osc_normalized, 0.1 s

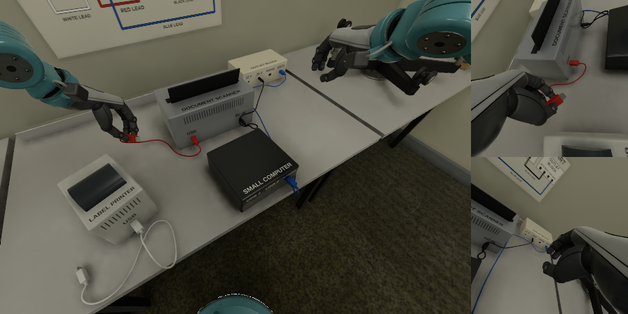R 584 -195 268, 26 5 -96, 95 17 26, 22, tips 16 51 119, 21 89 125, 5 88 126. L 502 268 163, -27 -6 -96, -95 17 26, 4, tips 19 -53 119, 26 -72 125, 4 -70 123. Base. Head 0 52. Camera 191 1 494, 62 0 -79, 0 -100 0

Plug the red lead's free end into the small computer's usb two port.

[0.000, 0.000, 0.000, 0.000, 0.000, 0.000, 0.54, 0.000, 0.000, 0.000, 0.000, 0.000, 0.000, 0.000, 0.000, 0.000, 0.000, 0.000, 0.000, 0.000, 0.000, 0.000, 1.00, 0.000, 0.000, 0.000, 0.000, 0.000, 0.000, 0.000, 0.000, 0.000, -0.031, -0.156, 0.034, 0.000, 0.000]
